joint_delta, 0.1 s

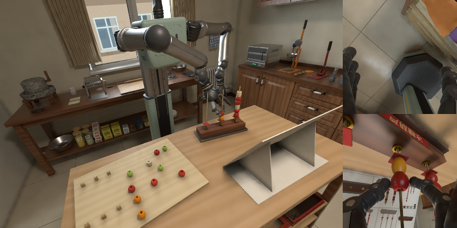R joints 95 3 -118 107 -55 -36 78, 505 75 976, 51 20 -84, -37 93 0, 29, tips 0 -24 145, 23 94 137, 0 23 147, -23 88 140. L joints 62 93 -132 122 -12 -30 -146, 207 441 810, 17 2 -99, 49 -87 7, 126, tips 0 76 145, 23 -74 147, 0 -74 147, -23 -74 147. Torso joints 856. Base. Camera 1011 -546 1431, -75 44 -50, 55 83 -9

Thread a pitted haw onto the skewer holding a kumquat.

R500500500500500500500511t500493500i500503498m500507500r500505497 B500500500
